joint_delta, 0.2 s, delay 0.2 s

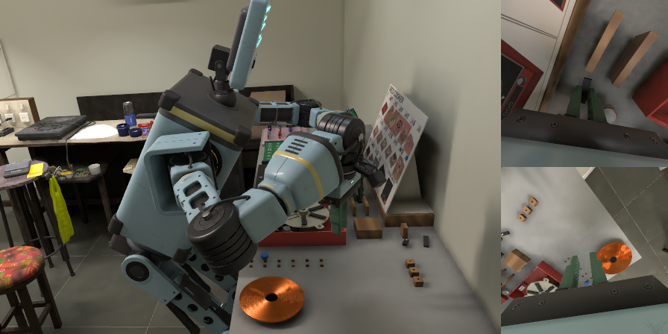R joints 124 73 -69 117 102 -111 76, 413 -376 197, 0 0 -100, -49 -87 1, 21. L joints 112 27 -88 100 74 -89 -3, 526 101 14, 13 3 -99, -96 -24 -14, 13. Torso joints 360. Base. Camera 323 -1150 673, -11 91 -39, 99 9 -7

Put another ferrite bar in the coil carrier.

L538498515517545469509488
